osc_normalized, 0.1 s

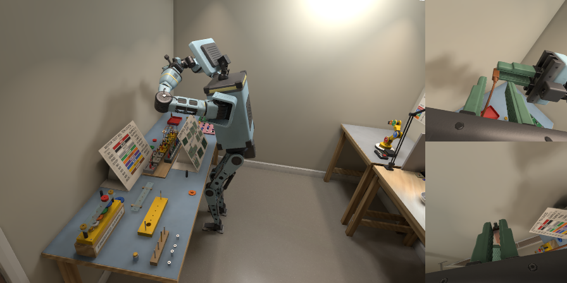R 521 -116 569, 70 69 -19, -15 -13 -98, 11. L 487 -57 581, 61 -76 -25, -73 -65 20, 30. Base. Camera -166 1584 995, 14 -86 -49, -98 -21 8

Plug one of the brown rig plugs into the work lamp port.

[0.000, 0.000, 0.000, 0.000, 0.000, 0.000, 1.00, 0.039, -0.050, -0.017, -0.006, 0.007, 0.000, 0.45, 0.000, 0.000, 0.000]
